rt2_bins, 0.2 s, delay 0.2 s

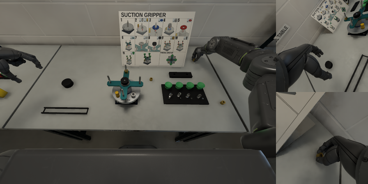R 703 -397 17, 0 0 -100, 100 0 0, 11, tips 13 25 105, 21 46 106, 5 50 106, -8 33 51, -18 33 47. L 381 399 222, 0 0 -100, -91 42 0, 64, tips 12 -1 105, 20 -78 105, 5 -78 105, -9 -34 56, -18 -33 50. Base. Head 0 57. Camera 123 1 494, 54 0 -84, 0 -100 0

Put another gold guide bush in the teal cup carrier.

0 104 127 150 128 128 143 255 128 128 128 128 128 128 128 127 127 128 128 128 128 129 127 128 128 128 128 128 128 51 128 128 128 128 128 128 128 128 128 128 128 128 128 128 128 128 128 128 128 128
